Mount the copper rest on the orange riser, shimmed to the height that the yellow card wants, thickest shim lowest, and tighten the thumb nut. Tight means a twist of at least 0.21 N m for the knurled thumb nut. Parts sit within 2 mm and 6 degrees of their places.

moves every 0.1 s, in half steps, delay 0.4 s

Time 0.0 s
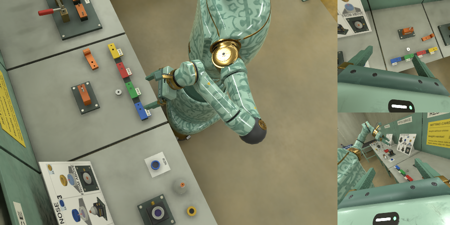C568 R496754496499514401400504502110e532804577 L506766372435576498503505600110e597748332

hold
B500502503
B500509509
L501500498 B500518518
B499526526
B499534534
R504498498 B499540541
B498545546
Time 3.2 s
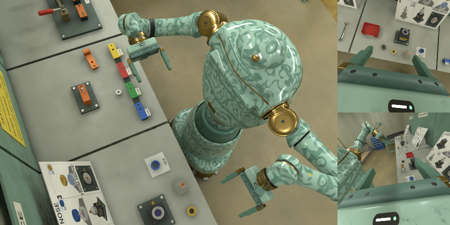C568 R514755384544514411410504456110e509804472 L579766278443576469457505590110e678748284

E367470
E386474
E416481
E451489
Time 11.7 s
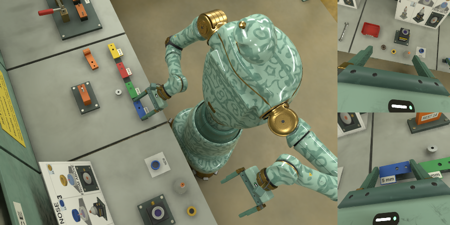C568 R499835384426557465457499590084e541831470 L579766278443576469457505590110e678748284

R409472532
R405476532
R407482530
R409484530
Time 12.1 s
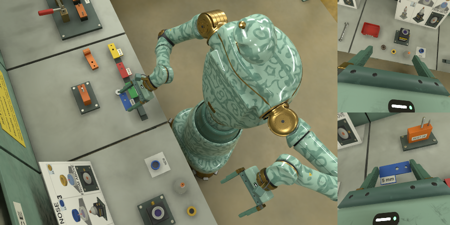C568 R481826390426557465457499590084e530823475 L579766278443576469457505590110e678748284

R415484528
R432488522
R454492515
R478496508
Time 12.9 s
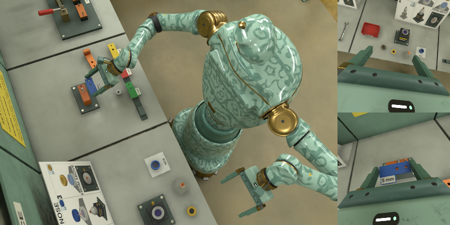C568 R445820402426557466457499590084e517806483 L579766278443576469457505590110e678748284

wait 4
R498498500498500500500
R494498498496500500500
R492500498
R492500496
R492500496
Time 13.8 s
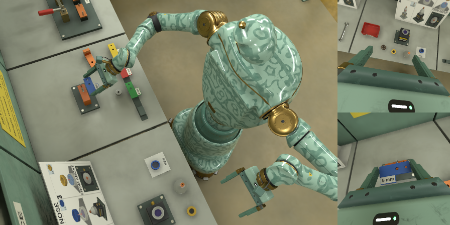C568 R444820402425557465457499590084e517806483 L579766278443576469457505590110e678748284

R492500496
R492500498
R492500498
R492500496
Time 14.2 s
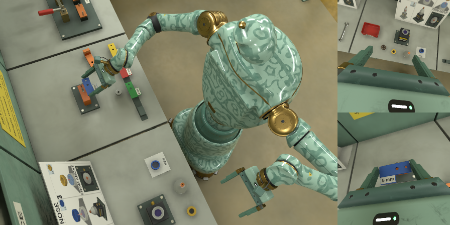C568 R442820402426557465457500590084e517806483 L579766278443576469457505590110e678748284

R492500496
R492500496
R492500496
R490500496
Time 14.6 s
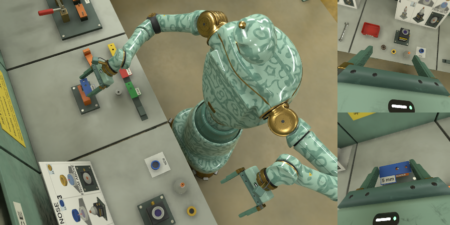C568 R440820401425557465457500590084e516806481 L579766278443576469457505590110e678748284

R490500498
R494502498
R498504498
R500504498
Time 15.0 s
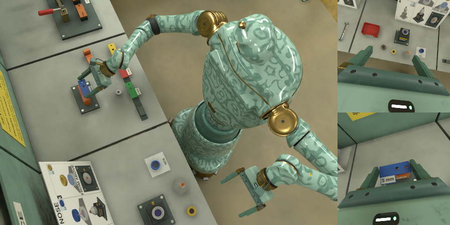C568 R439821400426557465457500590084e515806480 L579766278443576469457505590110e678748284

R500504498
R500504498
R500504500
R500506502
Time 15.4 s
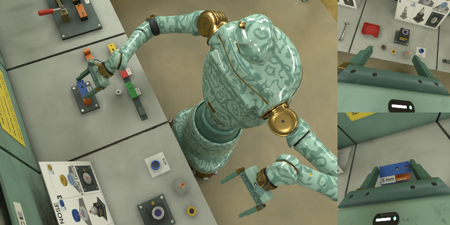C568 R437822399425557465457500590084e514807479 L579766278443576469457505590110e678748284

R502508502
R502508500
R500508500
R500508500
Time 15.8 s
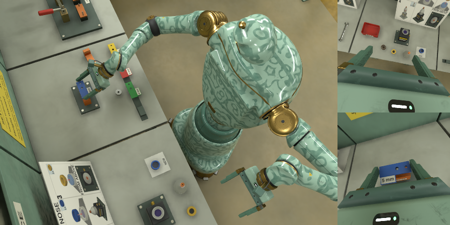C568 R437823399425557465457500590084e515807478 L579766278443576469457505590110e678748284

R502508500
R502508500
R500508500
R500508500
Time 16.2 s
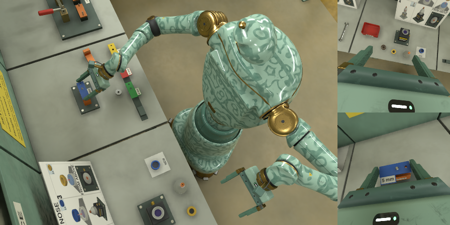C568 R436825399425557465457500590084e515808478 L579766278443576469457505590110e678748284

R502508502
R500508502
R500508500
R502508500
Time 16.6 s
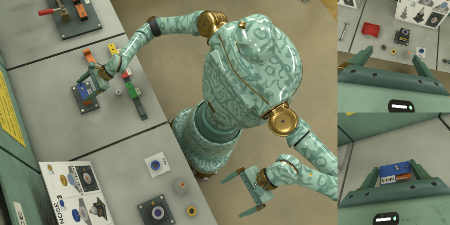C568 R437827399425556465457500590084e516808478 L579766278443576469457505590110e678748284

R500508502
R500506502
hold
hold
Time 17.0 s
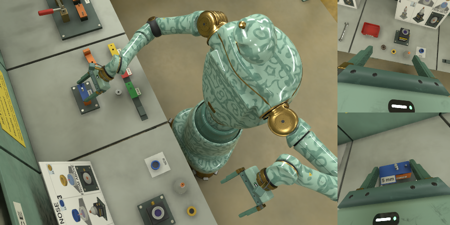C568 R437830399425557465457500590084e516809478 L579766278443576469457505590110e678748284

R500502500498500498516
R500498500
hold
R502496500500500500500
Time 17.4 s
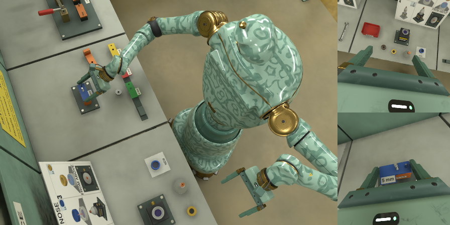C568 R437830399425556465457499590084e517809478 L579766278443576469457505590110e678748284

hold
hold
hold
hold
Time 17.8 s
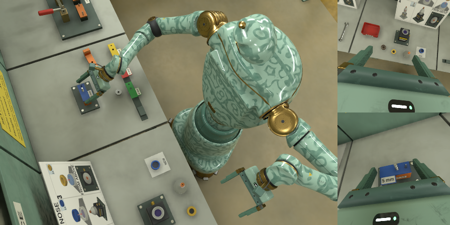C568 R436830399425556464457500590100e516809479 L579766278443576469457505590110e678748284

R514484508
R532472517e511496526
R553470533e519492546
R565478549e528484567
R567494562e536474581
R562508573502500500504e542462587
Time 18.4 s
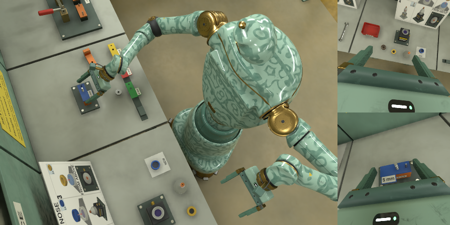C568 R438829400425556464457500590100e517809480 L579766278443576469457505590110e678748284

R560514575
R558516575
R554516571
R552516567502502498500
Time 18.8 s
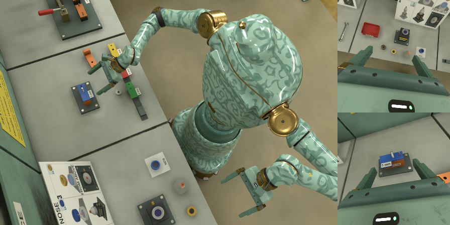C568 R449824408425556464457500590100e523805493 L579766278443576469457505590110e678748284

R553520557
R555528543500500500503e537460535
R549532535e551504525
R537528527502500500495e548520517
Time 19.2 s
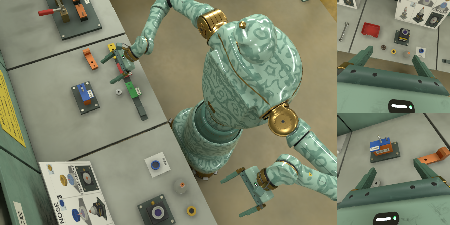C568 R464827425425556464457500590104e532790512 L579766278443576469457505590110e678748284

R524518515e532516509
R512508508e514504504
hold
hold
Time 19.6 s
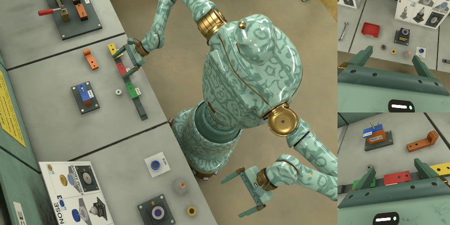C568 R475832434426557465457500590107e540781520 L579766278443576469457505590110e678748284

hold
R500500500
hold
R500500500
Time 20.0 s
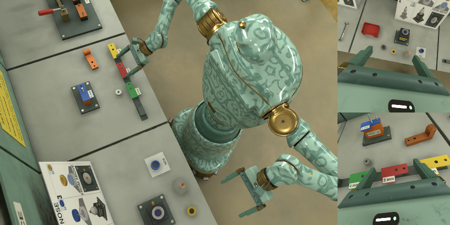C568 R479835437426557465457499590102e545782521 L579766278443576469457505590110e678748284

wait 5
R498510494
R498522490500500500497
R496522492500500500507
R498518496
R500510498
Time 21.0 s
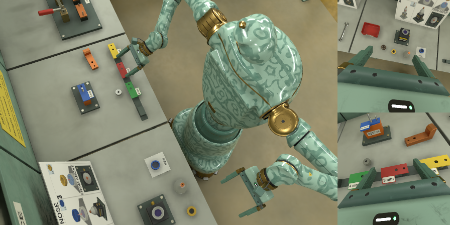C568 R479835437426557465457499590102e545782521 L579766278443576469457505590110e678748284

hold
hold
R500498500500500500472
hold
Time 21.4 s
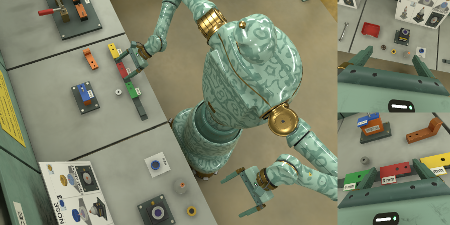C568 R478840436426557465457499590099e543786519 L579766278443576469457505590110e678748284

hold
hold
hold
hold
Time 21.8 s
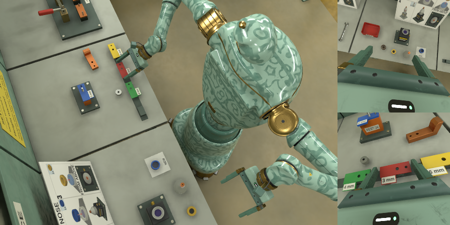C568 R478840436426557465457499590084e543786519 L579766278443576469457505590110e678748284

R494476496
R486454488
R469448469e462494483
R451448451500502500500e461538465
R443454441e461564451
R443462435
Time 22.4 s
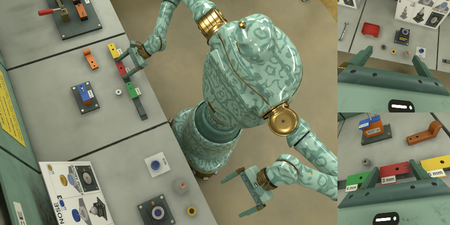C568 R477837435426557465457499590084e542785519 L579766278443576469457505590110e678748284

R438468431
R436472429
R436476431
R438480433498498502500
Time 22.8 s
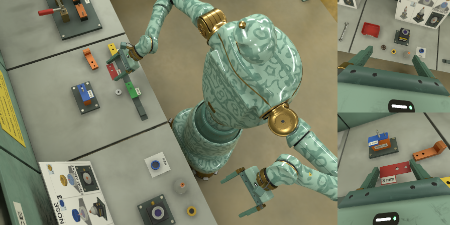C568 R467828426425558467458499591084e534791512 L579766278443576469457505590110e678748284

R451486449
R467490467
R484494484
hold
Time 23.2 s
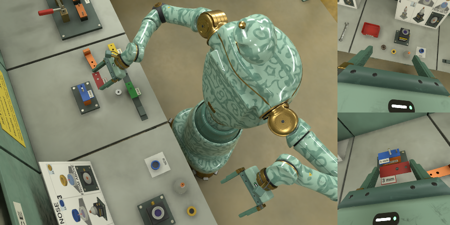C568 R451822409425557466458499591084e522803495 L579766278443576469457505590110e678748284

hold
hold
hold
hold
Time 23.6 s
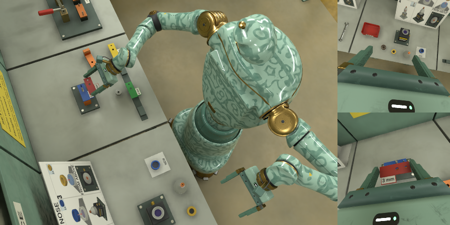C568 R445820403425557465458499591084e517806484 L579766278443576469457505590110e678748284

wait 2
R498500498
R494500496e502506492
R492500496498500500500e500506492
R492500496e498502494
R492500496e496502492
R490500496e496500492
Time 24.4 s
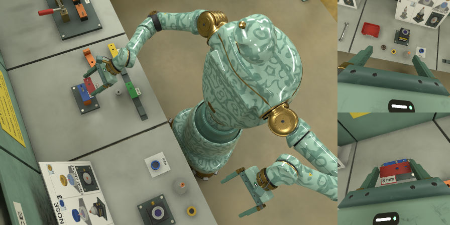C568 R444820403425557465458499591084e517806484 L579766278443576469457505590110e678748284

R490500496e496500492
R492500496e496500492
R492500496e498500492
R492500496e496500492
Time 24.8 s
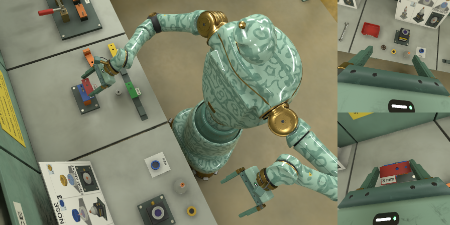C568 R442821402425556465458500591084e517807483 L579766278443576469457505590110e678748284

R492500496e496500492
R492500496e496500492
R490498496e496500492
R490500496
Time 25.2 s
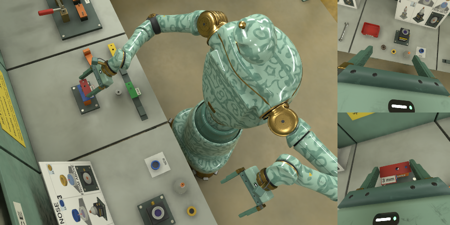C568 R440821401425556465458500591084e516807481 L579766278443576469457505590110e678748284

R494502496
R498504498
R498504498
R498504498
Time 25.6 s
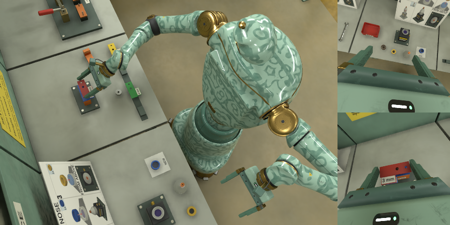C568 R438821400425556465458500591084e515807479 L579766278443576469457505590110e678748284

R500504498
R502506500
R500508500
R500508500
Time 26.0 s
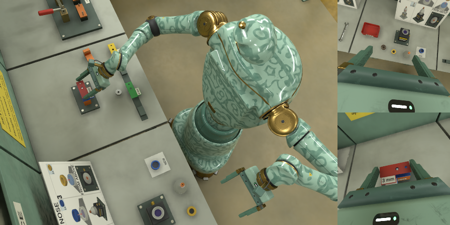C568 R436822399425556465458500591084e515807478 L579766278443576469457505590110e678748284

R500508500
R500508500
R500508500
R500508500
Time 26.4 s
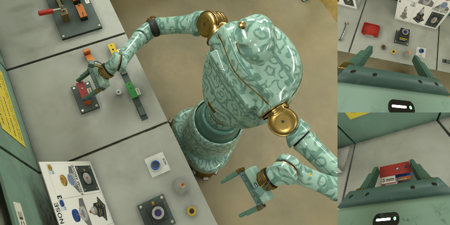C568 R437824399425556465458500591084e515808478 L579766278443576469457505590110e678748284

R500508500
R500508500
R500510500
R500510500
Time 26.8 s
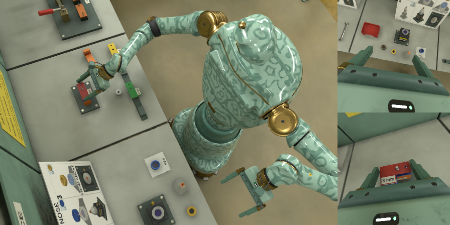C568 R437826399425556465458500591084e515808478 L579766278443576469457505590110e678748284

R500510500
R500508500
R500506500
hold
